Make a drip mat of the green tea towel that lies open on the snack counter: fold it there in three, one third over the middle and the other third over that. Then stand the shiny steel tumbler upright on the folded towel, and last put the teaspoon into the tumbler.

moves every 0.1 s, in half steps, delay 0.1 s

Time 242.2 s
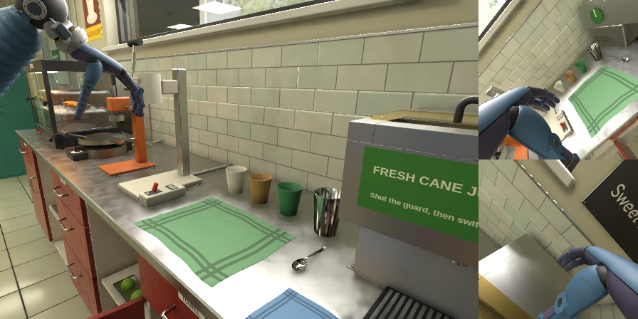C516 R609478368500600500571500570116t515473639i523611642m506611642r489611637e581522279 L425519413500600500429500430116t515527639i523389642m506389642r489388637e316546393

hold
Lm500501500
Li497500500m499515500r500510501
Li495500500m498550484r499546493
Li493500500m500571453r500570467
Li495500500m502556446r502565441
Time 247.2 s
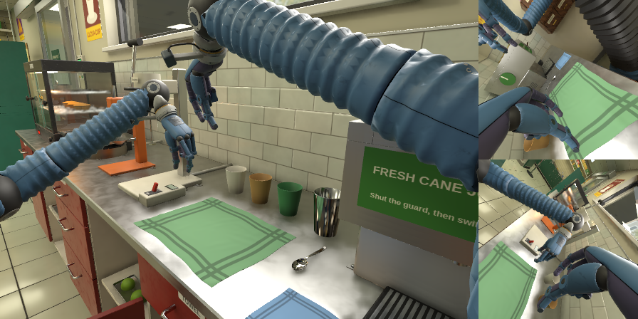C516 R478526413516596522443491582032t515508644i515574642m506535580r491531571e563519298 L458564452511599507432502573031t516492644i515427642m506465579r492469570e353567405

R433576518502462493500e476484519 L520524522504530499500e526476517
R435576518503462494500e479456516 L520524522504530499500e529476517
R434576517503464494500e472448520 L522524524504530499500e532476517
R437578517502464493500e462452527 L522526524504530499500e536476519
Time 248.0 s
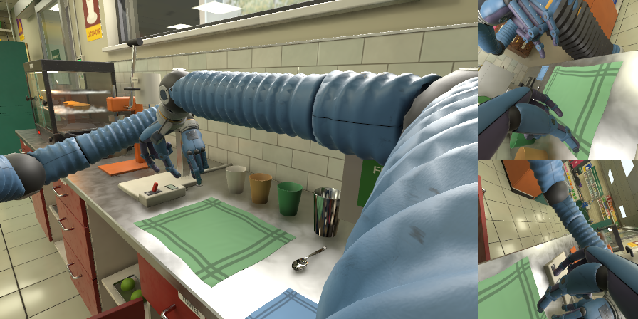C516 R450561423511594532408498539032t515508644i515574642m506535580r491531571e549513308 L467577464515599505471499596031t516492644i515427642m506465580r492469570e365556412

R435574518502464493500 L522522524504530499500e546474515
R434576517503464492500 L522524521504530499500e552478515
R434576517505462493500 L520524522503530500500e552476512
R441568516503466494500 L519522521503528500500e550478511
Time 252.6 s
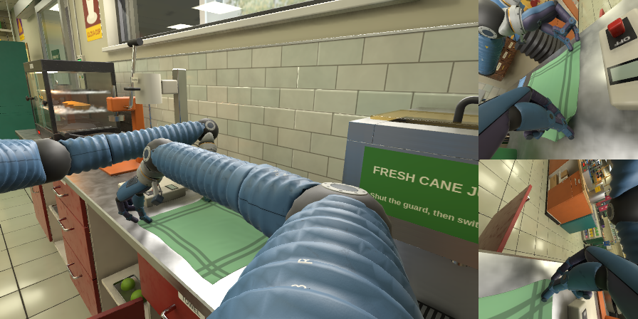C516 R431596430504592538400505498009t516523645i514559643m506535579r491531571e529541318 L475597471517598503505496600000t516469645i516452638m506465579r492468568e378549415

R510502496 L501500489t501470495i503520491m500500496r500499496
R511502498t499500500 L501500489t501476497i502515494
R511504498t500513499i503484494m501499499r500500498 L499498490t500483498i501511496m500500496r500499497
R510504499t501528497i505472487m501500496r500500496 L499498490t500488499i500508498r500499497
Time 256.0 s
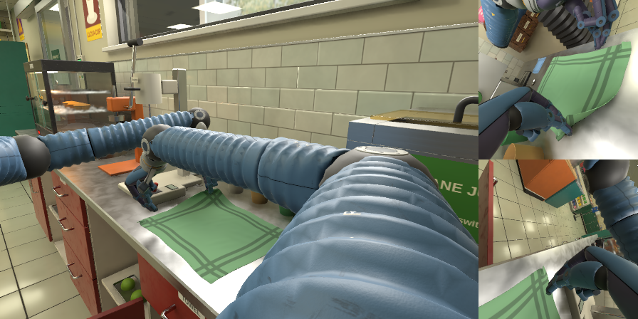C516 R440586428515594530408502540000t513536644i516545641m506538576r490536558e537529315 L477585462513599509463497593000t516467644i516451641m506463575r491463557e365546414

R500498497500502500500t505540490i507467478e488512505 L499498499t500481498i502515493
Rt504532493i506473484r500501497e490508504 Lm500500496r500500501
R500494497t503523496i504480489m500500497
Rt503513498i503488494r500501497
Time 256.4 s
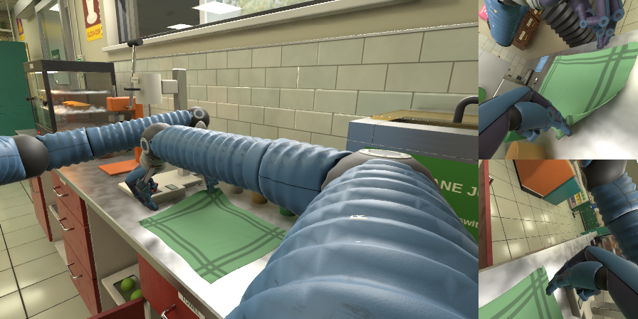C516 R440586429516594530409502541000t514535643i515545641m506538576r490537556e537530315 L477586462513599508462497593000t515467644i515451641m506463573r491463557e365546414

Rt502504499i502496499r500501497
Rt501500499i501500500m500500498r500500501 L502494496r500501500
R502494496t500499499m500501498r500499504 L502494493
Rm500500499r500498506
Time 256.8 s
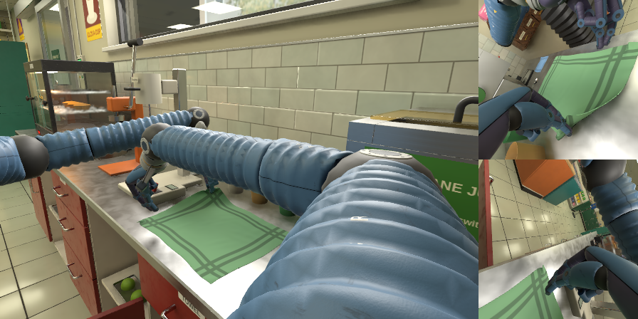C516 R440586428516594530409502540000t515535643i517547642m506539575r491536556e538530315 L477585462513599508462497593000t515467644i515451641m506463573r491464557e365546414

Rm500499500r500498506
Rm500498500r500498504
Rm500498500
Rt500496499i500501500m500499501r501499502
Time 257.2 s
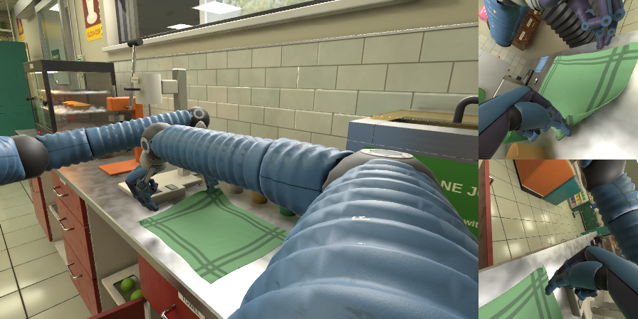C516 R440586428516594530409502540000t515535643i516548642m506538576r491533562e538530315 L477585462513599508462497593000t515467644i515451641m506463573r491464557e365546414

Rt500485500i499514502m500498502r501499504
Rt499472499i498528501m500497505r500499507
Rt499469498i499530500m500497505r500499507
Rm500499503r500499504
Ri500507500m500500501
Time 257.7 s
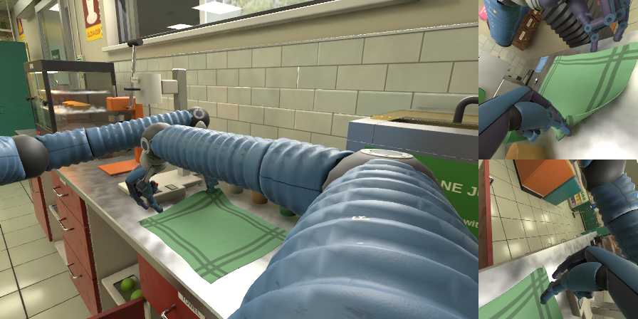C516 R440586428516594530409502540030t516511644i515576643m506535582r491532570e538530315 L477585462513599508462497593000t515467644i515451641m506463573r491464557e365546414

Rt499495499
Rt499497499i500498500
Rt499498499i500498499
Rt499500500i500498499m500499499
hold
Ri500499500
R497498497500496500500m501500499
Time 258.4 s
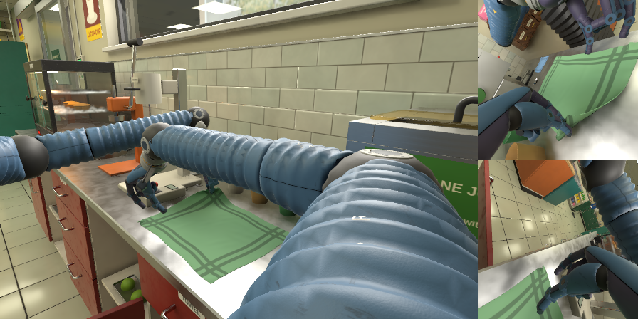C516 R440586428516594530409502540036t515505643i515578643m505534581r491532570e538530315 L477585462513599508462497593000t515467644i515451641m506463573r491464557e365546414

R492502500499488499500t500501500
R487506504499480499500
R484508506496472498500
R481510506496468498500
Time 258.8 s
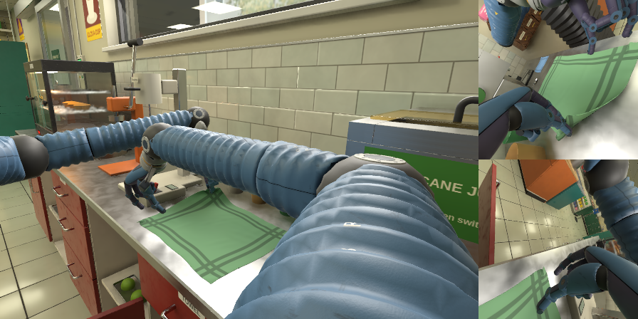C516 R438587429513594530405503530035t515506644i515577643m506535581r491532570e534534317 L477585462513599508462497593000t515467644i515451641m506463573r491464557e365546414

R477508507496466498500
R481510506496468498500
R486508505496470498500e451520518
R491510502499478499500
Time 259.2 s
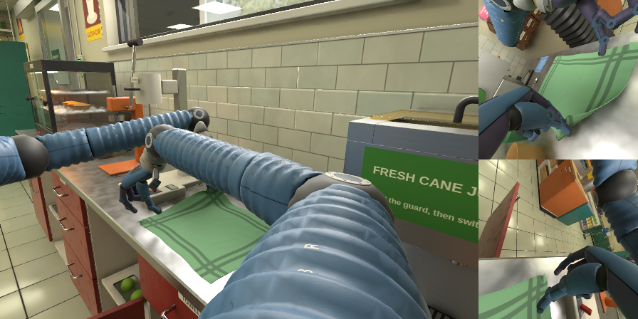C516 R434590431507595529400505507035t515506644i515577643m506535581r491532570e526539319 L477585462513599508462497593000t515467644i515451641m506463573r491464557e365546414

R493510501i500499499
R496510498
R499512499
R500512497
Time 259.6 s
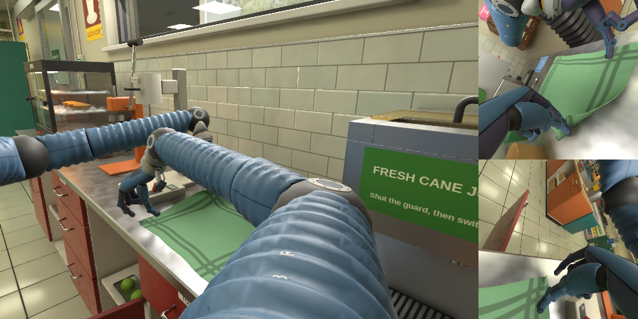C516 R432593432505595530400506499034t515506644i515576642m506535581r491532570e524541320 L477585462513599508462497593000t515467644i515451641m506463573r491464557e365546414

R500512497
R500510497
R499508496
R499504496
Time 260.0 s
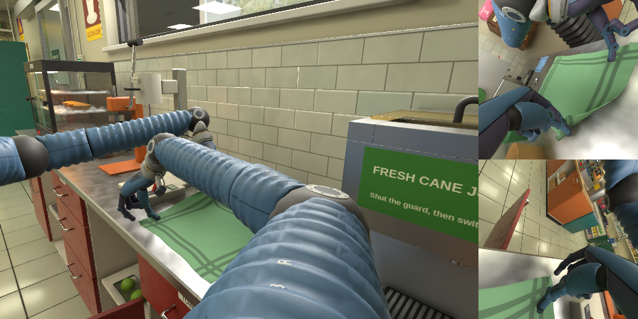C516 R432596432505595530400506500034t515506644i515575641m506535581r491532570e524543320 L477585462513599508462497593000t515467644i515451641m506463573r491464557e365546414

R500502497i500501501
hold
hold
R503500497t499503501i500499501
R506500497t499507501i500495501
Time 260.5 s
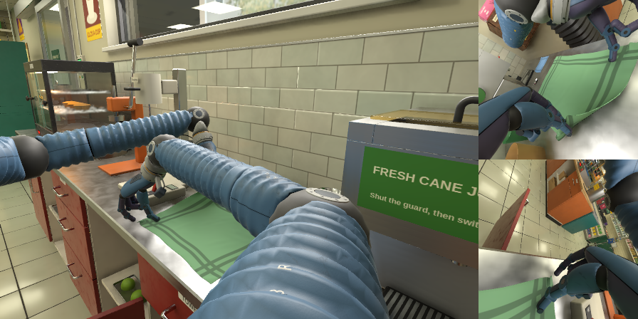C516 R432596432505595530400505500033t515506644i514575642m506535581r491532570e524543320 L477585462513599508462497593000t515467644i515451641m506463573r491464557e365546414

R509500498t499510501i500491501
R510502499t499510500i501488500
R509502498t499510500i501488500
R509502498t499511500i501488500
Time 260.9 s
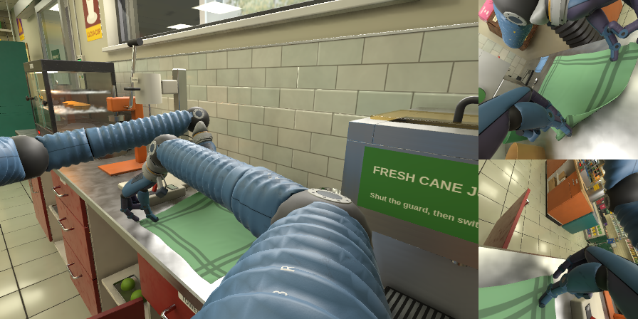C516 R433596432504595530400505499020t516516645i515565642m506536581r491532570e525543319 L477585462513599508462497593000t515467644i515451641m506463573r491464557e365546414

R509502498t499512500i500495500
R511502498i500494500
R511502498t499504500
R509502498t499504500
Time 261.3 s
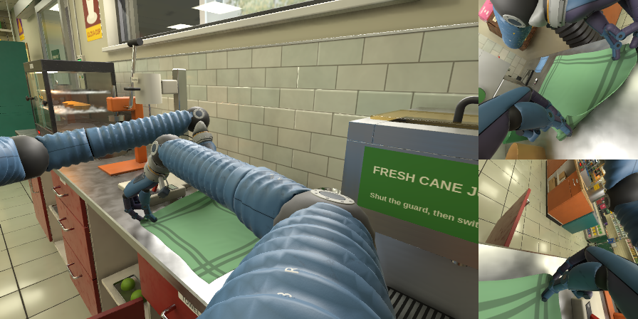C516 R435596432505595530400505499008t516524645i515558642m506536580r491532570e525543319 L477585462513599508462497593000t515467644i515451641m506463573r491464557e365546414

R509502498t499507500i501493498
R511502498t500522498i503480491m500499497r500501497
Rt502537495i505469484m500500496r500500496
R509500498t502533495i503476488r500500496
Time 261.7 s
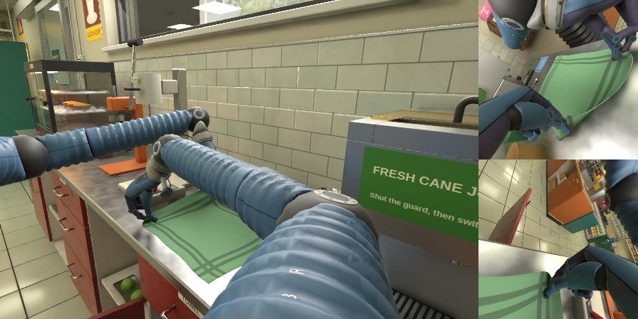C516 R436596432505595530400506500000t515531644i516548639m506537579r491532568e526543319 L477585462513599508462497593000t515467644i515451641m506463573r491464557e365546414

R506500497t501523497i502484493m500500496r500501496
R507500499t501515499i501490497r500501496
Rt500510499i500493498m501500496
Rt501507500i501496500r500501497
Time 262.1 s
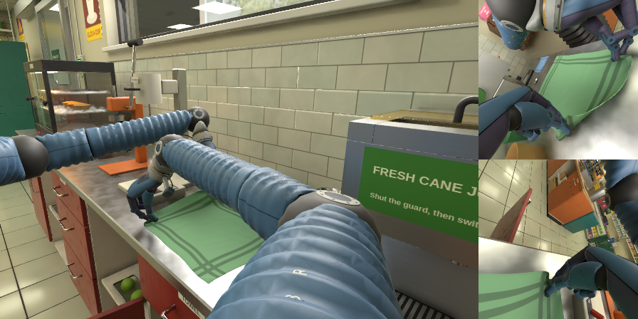C516 R437596432505595530400506499000t514532644i515549640m506537578r491533563e526543319 L477585462513599508462497593000t515467644i515451641m506463573r491464557e365546414

Rt501504500i501497500r500501497
R502500496t500503500i500498500
Rt500502500i500499500r500501500
Rt500501500r500500502
Rt500504500i500497499m500499497r500499504
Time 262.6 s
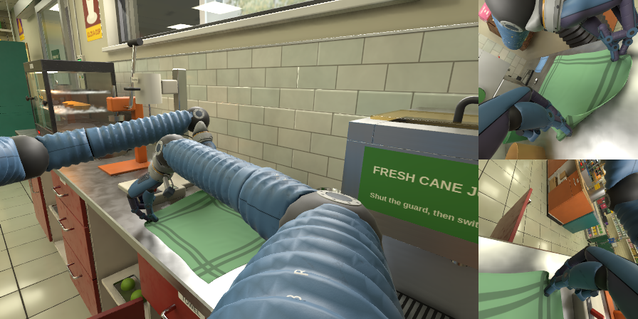C516 R437596432505595530400506499000t515532644i516549641m506537578r491534561e527543319 L477585462513599508462497593000t515467644i515451641m506463573r491464557e365546414

R503500497t501516498i502486494
R506500497t502531495i504475486m500500496r500500501
R507500496t503541491i506468480r500501497
R506500497t503541491i505468480m501500496
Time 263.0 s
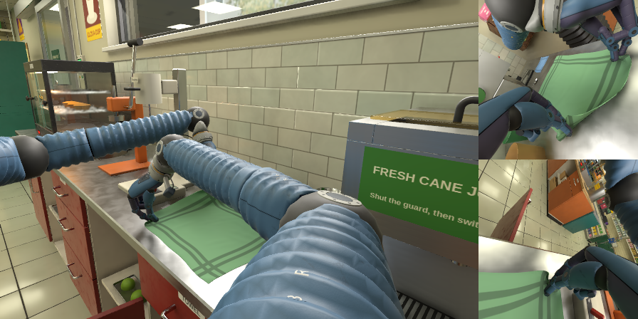C516 R438596432505595530400506499000t515533644i516548641m506538577r491533564e527543318 L477585462513599508462497593000t515467644i515451641m506463573r491464557e365546414

Rr500501497
R503500497r500501497
hold
Rr499501498
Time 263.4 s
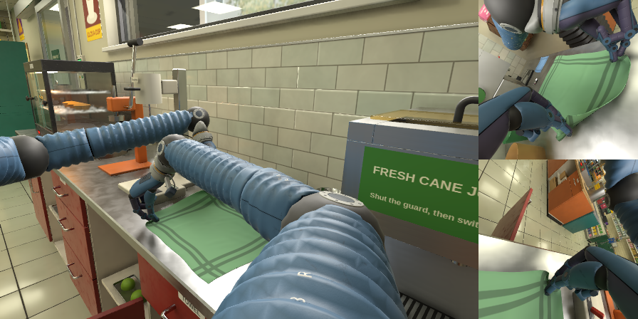C516 R438596432505595530400506499000t515534644i516548641m506538577r491535559e527543318 L477585462513599508462497593000t515467644i515451641m506463573r491464557e365546414

hold
hold
R503488500499516501500e494490503
R506476500499532501500e506474500
R509466498499538501500t503537492i505470483e511464501
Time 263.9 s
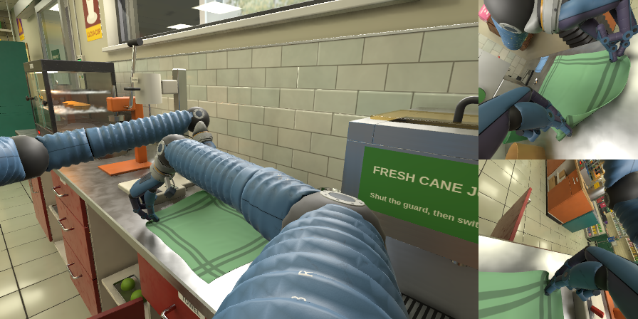C516 R439595433507596528400505507000t515534644i516548641m506538577r490536558e529540318 L477585462513599508462497593000t515467644i515451641m506463573r491464557e365546414

R510462491500538503500t502528495i504477488r500501499e516462499
R515456487500540503500t501519498i502484493r500501498
R518454484500536503500r500501499
R512472486499522501500t502524496i504480490
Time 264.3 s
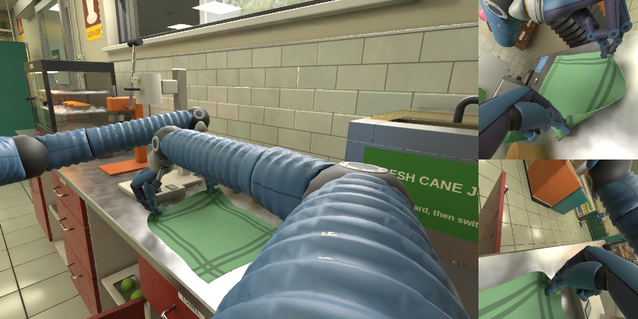C516 R442587431513596525406504535000t515533644i515548641m506538576r490537557e535530316 L477585462513599508462497593000t515467644i515451641m506463573r491464557e365546414

Rt502528495i505476488r500499501
R500496497500502500500t501527496i504478489
Rt501519498i503485493m500500496
R500496497
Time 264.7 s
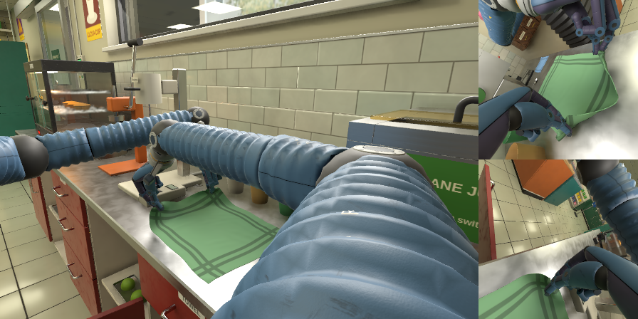C516 R443586430515596523409504542000t516533644i516548641m506538576r490536557e536529316 L477585462513599508462497593000t515467644i515451641m506463573r491464557e365546414

hold
Rm500500496
hold
R497496497
Rm501500496
hold
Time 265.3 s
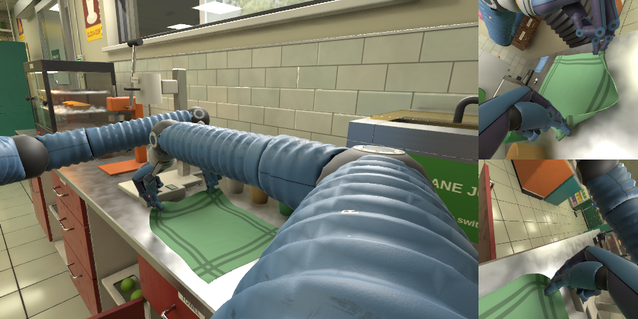C516 R443586430515596523409504541000t516533644i516548641m506538574r490536557e536529316 L477585462513599508462497593000t515467644i515451641m506463573r491464557e365546414

hold
Rm500500496
hold
R509486489500510500500 L508486488500490500500
R522472477499526501500 L523472471500474500500
R534464463500536503500m500500496 L534464458499464501500
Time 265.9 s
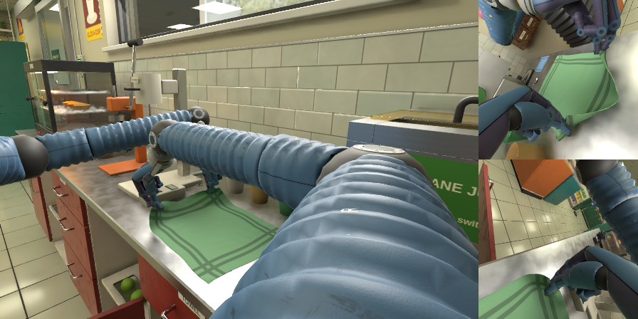C516 R444584429516596522411504546000t516533644i516548641m506539573r490536557e539526315 L478584461512599508458498590000t515467644i515451641m506463573r491464557e364546414

R542466457500538503500t501521497i503483492e541458476 L542466451499462501500
R545476451499538501500t501525497i503479490e539466475 L548476446499462501500
R546486450499538501500t501530495i503476487e538504476 L551484446499462501500
R545498451499538501500t501533494i502472484m501499497e535532476 L549498447499462501500t501477497i503519491
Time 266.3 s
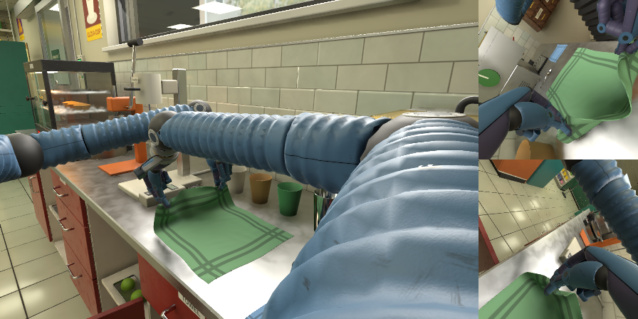C516 R453579420520597517428503569000t517533644i518548642m506539570r490536557e549519308 L487578450508599511434497575000t515467644i515451641m506463573r491464557e363545414

R543510452497540503500t502537492i504469481 L549510450499462501500t501473496i504522489
R539510456499540501500t503541491i505467479 L546510455500460500500t502468494i505526486m501500496
R532524458499538501500i506467479 L540524458500462500500t502471495i505524487
R527528464499538501500t503541490 L534528466499462499500t502469494i505526486
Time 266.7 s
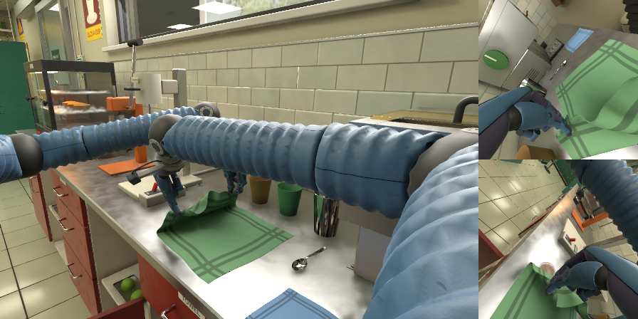C516 R462582410522597510450502587000t515534644i515548641m507539570r490536557e557523303 L497581441503599511415496553000t516466644i515451641m506463573r491464557e364546413

R520532471497538500500t503537492i506470482m500499497e497552500 L530530473497462500500t502471495i504524487
R512532478497538500500t502528495i504476488m500500497r500501499e490566504 L524532481499462501500t501477497i503519491r500499500
R509534483499540501500t502527496i504477489r500501500e484552509 L518534487499462501500t501481498i503516493e500508500
R503526489499540501500t502525497i504479490 L513526494500462500500
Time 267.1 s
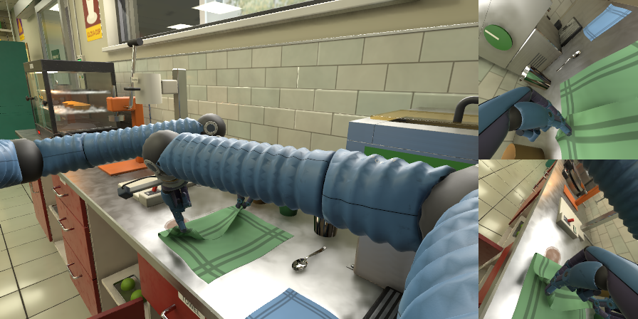C516 R466589405522598502477503597000t515534644i515548641m506539569r490536557e557533302 L503589436499599510404496527000t515466644i515451641m506463573r491464557e364549413

R498524489499538501500t502527496i504477488m500499497 L509524498500462500500t501477497i504520491
R496516493500528500500t502532494i505474485 L506518497500472500500t501479498i503518492
R499508496t502529495i505475487 L504506499500486500500t500482498i502517493
Rt501520497i503482492r500500499 Li500517492m500500496
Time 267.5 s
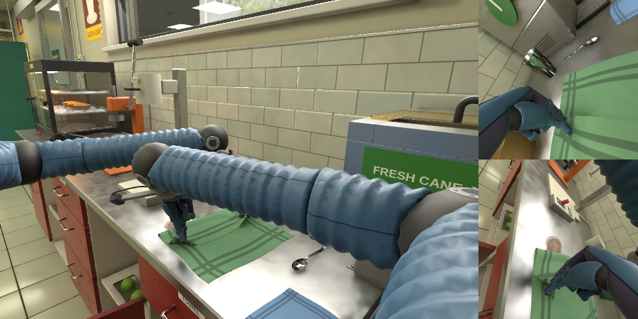C516 R466594403520598496500504600000t515534644i515548642m506538569r490537557e554537304 L505594436496600509400496505000t517465644i517451642m507463572r491463557e365549413

Rt501519498i503484493 Lr500501500
R500496497500500500500r500499500
Ri503484492
L497496497
L496498498
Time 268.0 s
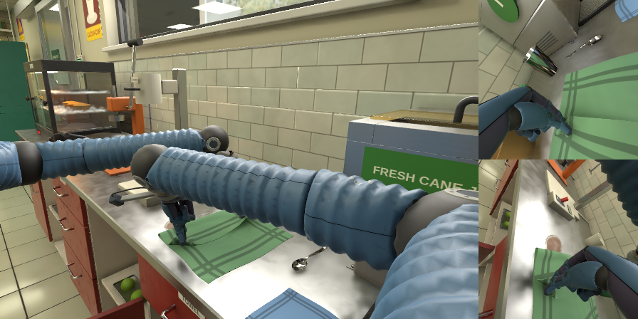C516 R466594403521598496500504600000t516533644i516548642m506538569r490536557e553537304 L505594436496600509400496504000t516465644i516451642m506463571r491464557e364549413

Rm501499497
hold
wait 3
R500494497t500517498i502485493m500499498r500500501 L500494497t501484498i502515493
R500492497t499504500i500497497m500499501r501498504 L500490497t500497500i501503496m500501500r500502504
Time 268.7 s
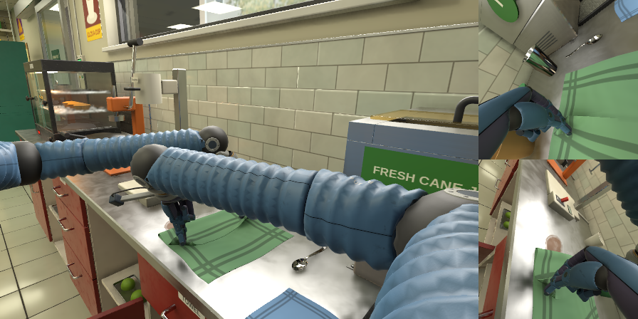C516 R466594403521598496500504600000t516533644i516548642m507538568r490536557e553537304 L505594436496600509400496504000t516465644i516451642m506463571r491464557e364549413

R500490497t499485501i499516500m500497507r501496508 L500488497t499516501i499485500m500500502r500501508
R500490497t499475499i499525500m500495508r501498507 L500488497t499526500i499476500m500503506r500503511
R500488497t498474499i499526501m500498509r500499507 L500488497t499528499i499475501m500502507r500503509
R499488496t498485498i500514500r500499506 L500488497t499516499i500487501m501502505r500502505
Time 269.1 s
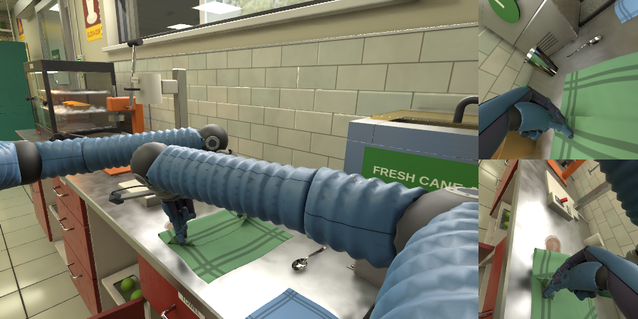C516 R466593403521598496500504600019t517517645i515567642m506533574r491533565e554536304 L505593437496600509400496504018t516483645i515433642m506466575r491467567e364549413

R499488496i500504500m500502505r500499505 L500488497501500501500i500496500m501500503
R500486497t499499500m501500503 L500486497t499500500m500500502
R503472494 L503472494
R508458488500502500500e503480500 L508460490
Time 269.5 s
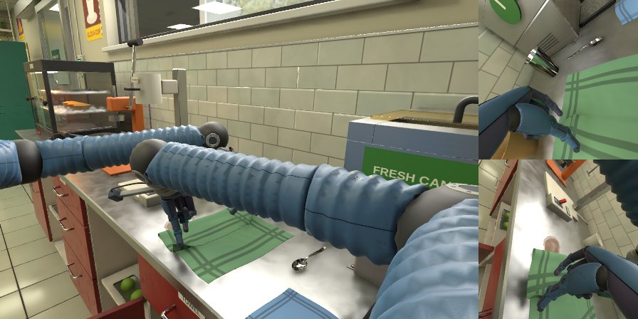C516 R466591403521598496500504600032t516508644i515575642m506534579r491532570e554535304 L505591437496599509400495504032t517492644i515425642m506466579r491468570e365548414

R521464467499504501500e522484485 L528466474503498500500
R539482445500506503500e541496468 L550482457506496500500
R553502427500506503500e556510452 L571498444507496502500
R557508420500506503500e558516445 L578506440507496502500
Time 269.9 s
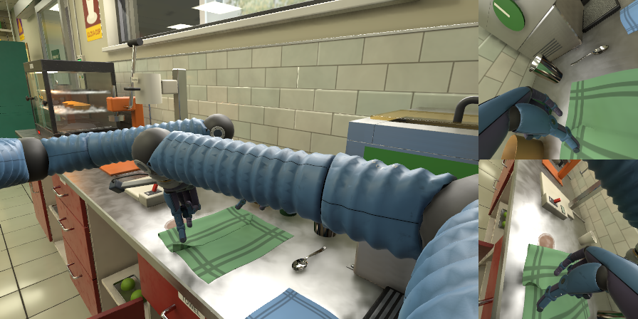C516 R472586395519598495504504600032t517508644i515575642m507534579r491532571e563532297 L512586431495599511400495502032t516492644i515425642m506466579r491468570e374548415

R558512418500506503500e561514439 L578512437507498502500
R556512419499506501500 L574512438507498502500
R547508433499506501500 L560508448506496500500
R533504451 L546502461504498499500
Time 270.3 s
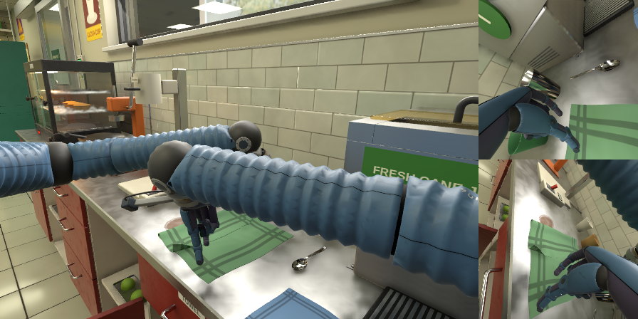C516 R484589378517598495508504600032t516508644i515575642m507534579r491532571e576535284 L528589419493599516400493500032t516492644i515425642m506466579r491468570e389552415

R518502473 L524500478
L508498490501500499500
R500496497
hold
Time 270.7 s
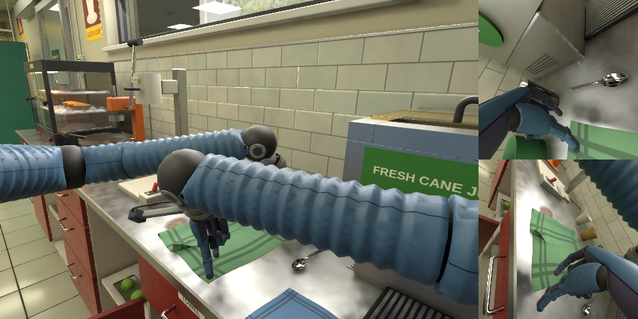C516 R488590374517598494509504600032t517508644i515575642m507534579r491532571e578536281 L533590415494598517400494499032t516492644i515425642m506466579r491468570e392553415

R500498497 L500498497
R497504503 L499506499
R493510507 L497514500
R490516509 L496518501
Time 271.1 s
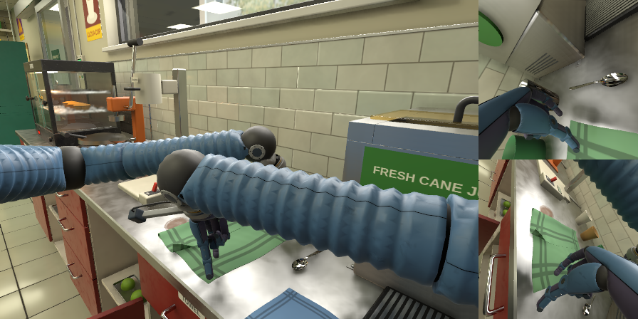C516 R487591374517598494509504600032t517508644i515575642m507534579r491532571e577537282 L533591415494598517400494499032t516492644i515425642m506466579r491468570e392553415

R490520509 L496520501e496506498
R491518505 L497518500
R497514500 L499514499
R500510497 L500510497
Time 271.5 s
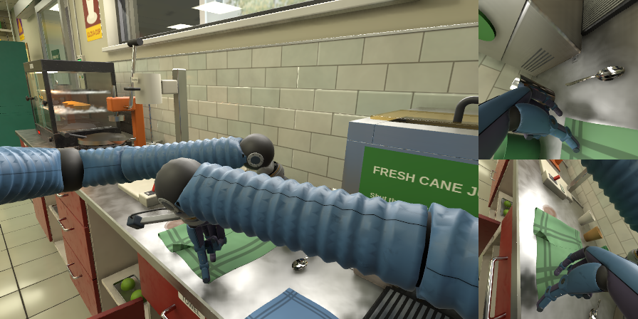C516 R485595377517598494508505600032t517508644i515575642m507534579r491532571e575539283 L532595416494598517400494498032t516492644i515425642m506466579r491468570e391554415

R500508497 L502506496
R500504497500502500500 L500506497
Re497500503
hold
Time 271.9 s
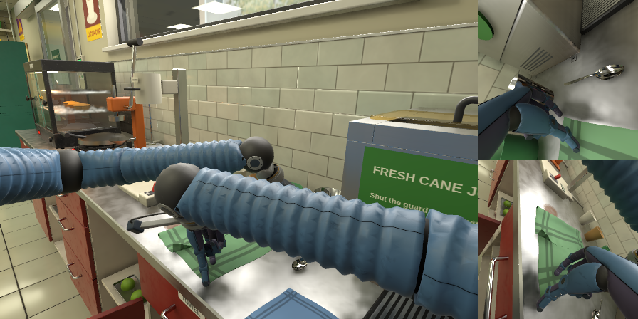C516 R485596377517598495509504599032t517508644i515575642m507534579r491532571e575540283 L532596416495598517400495498031t516492644i514426641m506466579r491468570e390555414

Li501499502
Rt498501500i500499501 Lt499499500i501500502
R501502499t498505500i500496501 L497504497t499495500i501503501
R501502501t498508500i500492500 L494504497t498492500i500507500
R501502501t498511500i500490500 L492504497t498489500i500510500
